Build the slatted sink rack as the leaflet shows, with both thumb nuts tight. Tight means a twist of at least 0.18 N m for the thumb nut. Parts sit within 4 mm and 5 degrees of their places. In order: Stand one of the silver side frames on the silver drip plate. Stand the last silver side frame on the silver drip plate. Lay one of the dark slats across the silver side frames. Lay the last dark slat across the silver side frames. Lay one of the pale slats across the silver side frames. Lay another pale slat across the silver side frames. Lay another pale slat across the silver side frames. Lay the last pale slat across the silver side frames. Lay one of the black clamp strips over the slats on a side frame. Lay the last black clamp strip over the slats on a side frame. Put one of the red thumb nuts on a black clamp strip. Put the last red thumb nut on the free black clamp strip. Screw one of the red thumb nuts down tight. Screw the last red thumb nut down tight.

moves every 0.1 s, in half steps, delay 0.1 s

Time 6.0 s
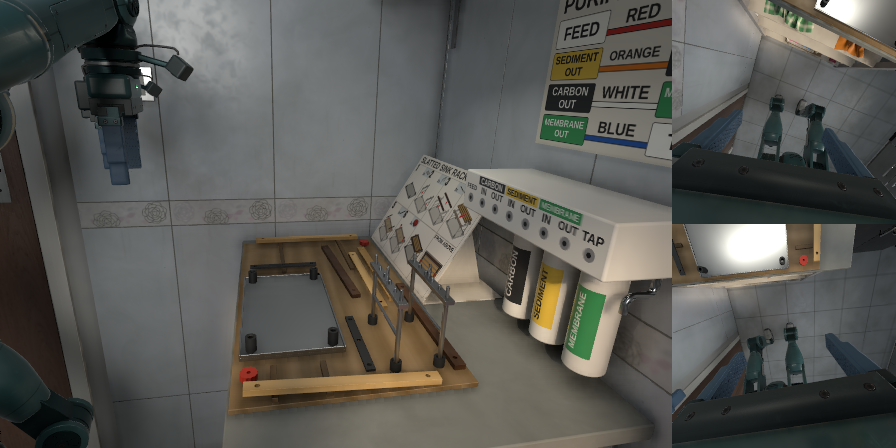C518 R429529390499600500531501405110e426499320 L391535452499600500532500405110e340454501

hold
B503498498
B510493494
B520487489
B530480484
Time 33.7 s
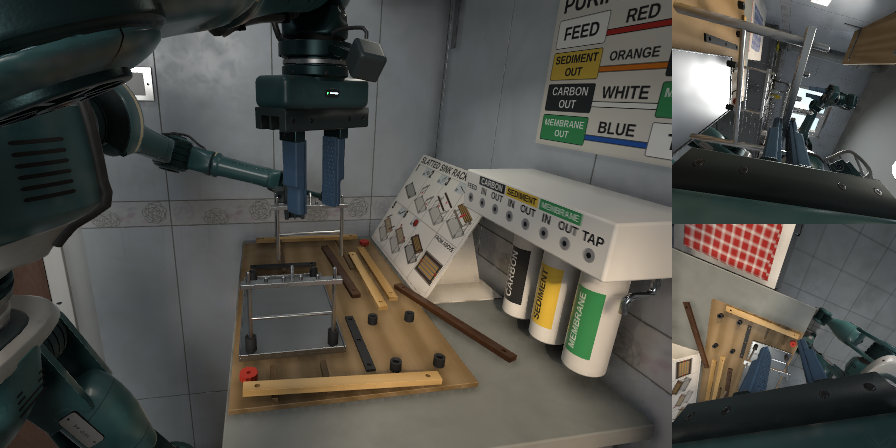C518 R496529353500600501429501430038e474489283 L480557455517501401501400499007e398536502

L437528517e453498499
L457526508e470502497
L479514502e485506496
hold
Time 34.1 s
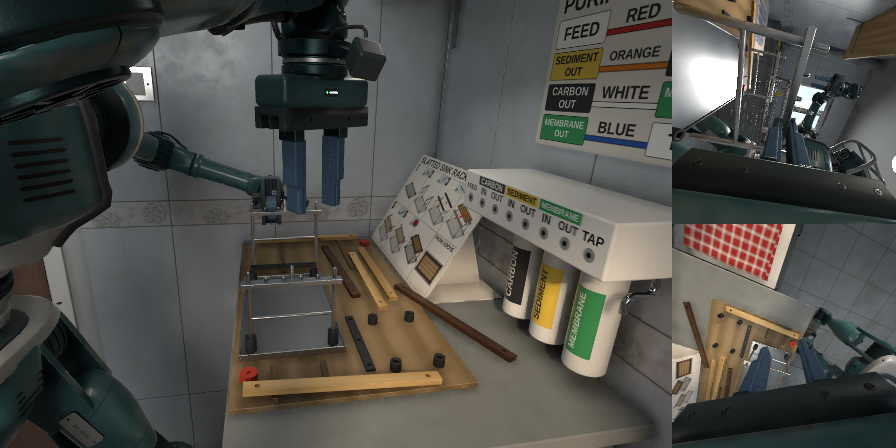C518 R496529354500600501429501430038e474489283 L466562460517500401501400500007e387536502

hold
L500502500
L501504497
L502506495
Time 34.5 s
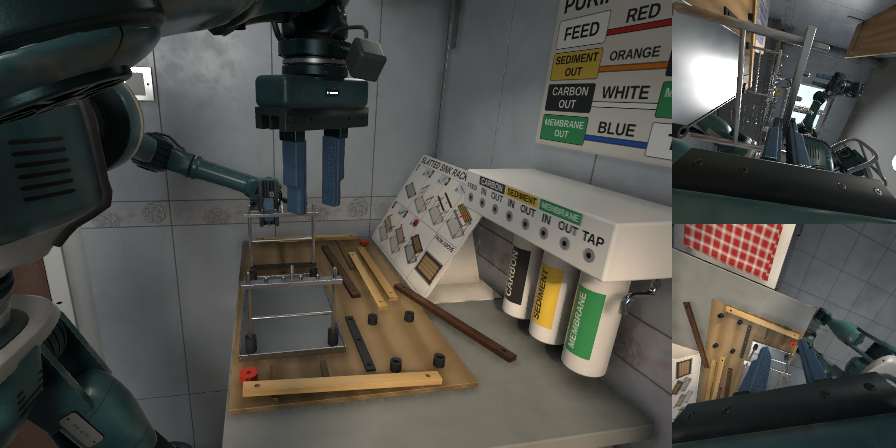C518 R496529353500600501429501430038e474489283 L466563459516500401501400500007e387536502

L504508494
L505508496e501520493
L501510497e498522492
L499510498e498522492
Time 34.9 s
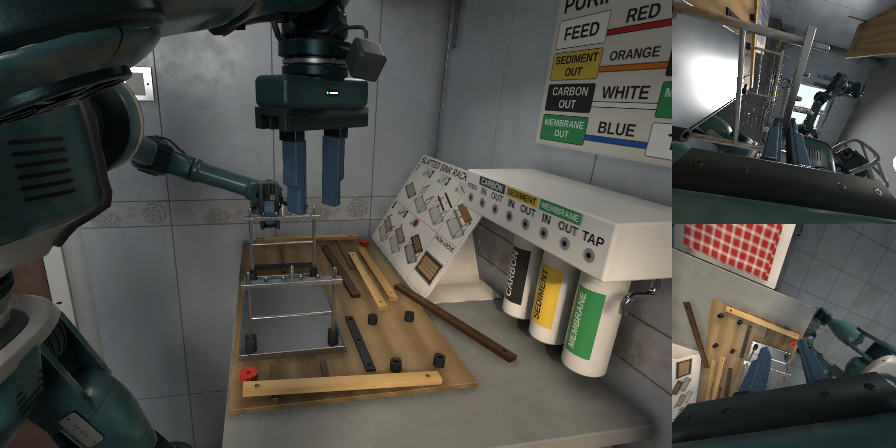C518 R496529353500600501429501430038e474489283 L466565458516500401501400500007e387540501

L500510500e498520492
L500510500e500520491
L500510500e499522489
L500510500e499522489
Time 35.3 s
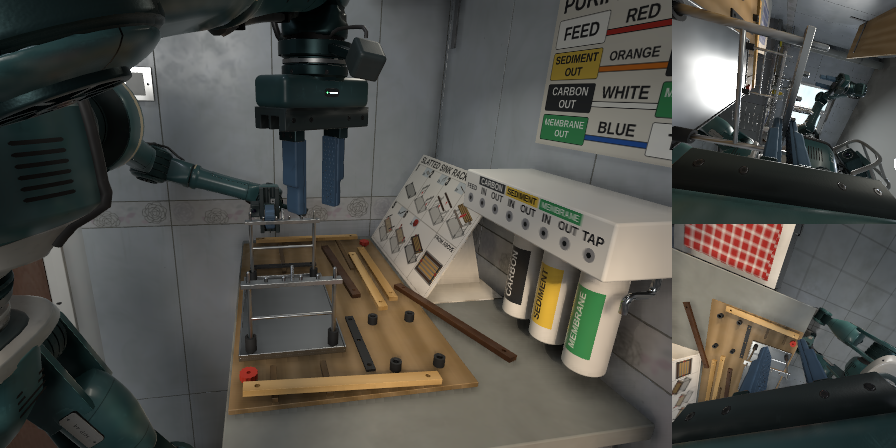C518 R496529354500600501429501430038e474489283 L466567458516501401501400500007e387545499

L500510500e500520491
L500510500e500518491
L500510500e499520489
L500510500e499520489
